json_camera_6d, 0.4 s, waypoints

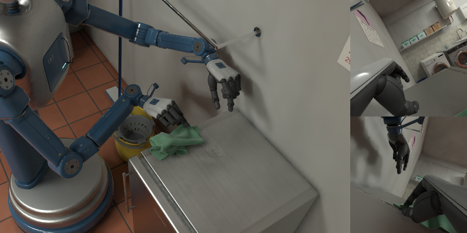R 39 36 1710, 69 70 15, 39 -18 -90, 0, tips 22 52 177, 25 73 178, 9 61 98, -14 57 87, -30 56 79. L 201 -44 1570, 14 97 20, -46 -11 88, 44, tips 21 -21 177, 22 -112 178, 9 -62 106, -14 -57 94, -30 -55 84. Camera 2176, 4 -66 -75
{"right": {"position": [0.039, 0.036, 1.710], "rotation": [0.608, -0.687, 0.399, 0.387, -0.183, -0.904], "gripper": 0.000, "thumb": [0.022, 0.052, 0.177], "index": [0.025, 0.073, 0.178], "middle": [0.009, 0.061, 0.098], "ring": [-0.014, 0.057, 0.087], "little": [-0.030, 0.056, 0.079]}, "left": {"position": [0.201, -0.044, 1.570], "rotation": [-0.876, 0.216, -0.432, -0.461, -0.112, 0.880], "gripper": 0.044, "thumb": [0.021, -0.021, 0.177], "index": [0.022, -0.112, 0.178], "middle": [0.009, -0.062, 0.106], "ring": [-0.014, -0.057, 0.094], "little": [-0.030, -0.055, 0.084]}}

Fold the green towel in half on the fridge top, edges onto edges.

{"right": {"position": [0.038, 0.027, 1.691], "rotation": [0.617, -0.684, 0.391, 0.381, -0.175, -0.908], "gripper": 0.000, "thumb": [0.024, 0.083, 0.165], "index": [0.029, 0.044, 0.166], "middle": [0.009, 0.061, 0.092], "ring": [-0.015, 0.059, 0.081], "little": [-0.030, 0.058, 0.075]}, "left": {"position": [0.200, -0.044, 1.570], "rotation": [-0.876, 0.211, -0.434, -0.464, -0.119, 0.878], "gripper": 0.044, "thumb": [0.021, -0.021, 0.177], "index": [0.022, -0.112, 0.178], "middle": [0.009, -0.062, 0.106], "ring": [-0.014, -0.057, 0.094], "little": [-0.030, -0.055, 0.084]}}
